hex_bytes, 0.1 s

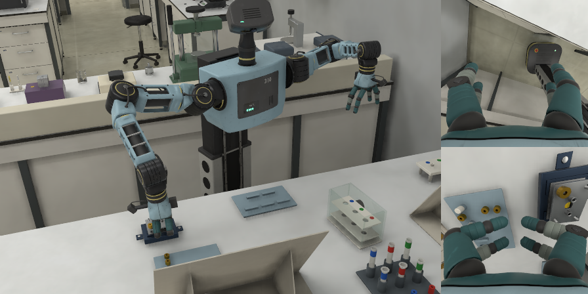R -202 916 1139, 9 100 2, -14 0 99, 17, tips 19 -16 109, 19 17 109, -19 17 109, -19 -17 109. L 535 777 1733, 0 100 0, -81 0 -59, 112, tips 19 66 131, 19 -66 131, -19 -66 131, -19 66 131. Base. Camera 988, -2 48 88, 100 4 0

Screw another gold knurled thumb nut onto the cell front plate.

8087F18127CF809602D9A800800800800800800800800800800800800800800800800800800000800800800800800800800800800800800800800800800
